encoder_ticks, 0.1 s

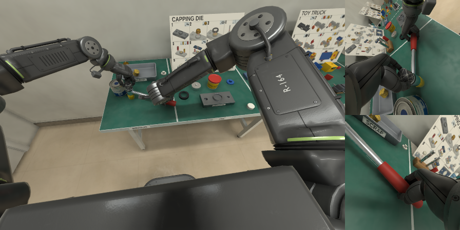R joints 107 8 -129 103 63 -69 126, 514 -20 14, 0 0 -100, 93 -35 0, 0, tips 12 33 103, 19 46 103, 5 44 104, -9 36 46, -18 35 42. L joints 100 40 -107 81 118 -55 -49, 585 151 98, 7 12 -99, -19 98 11, 16, tips 13 -20 104, 12 -62 105, 6 -37 56, -8 -33 50, -18 -33 46. Torso joints 587. Base. Camera 124 -8 494, 54 -7 -84, -13 -99 0
3260,2133,586,3217,2759,1259,3483,0,12,33,103,19,46,103,5,44,104,-9,36,46,-18,35,42,3181,2501,829,2968,3393,1428,1485,16,13,-20,104,12,-62,105,6,-37,56,-8,-33,50,-18,-33,46,587,0,0,2048

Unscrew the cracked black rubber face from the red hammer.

3266,2137,589,3222,2763,1258,3481,1,13,42,99,18,39,101,5,40,101,-9,36,46,-18,35,42,3307,2531,664,3137,3155,1634,2026,1,13,-33,101,14,-47,102,6,-37,54,-8,-33,49,-17,-33,44,583,0,0,2048
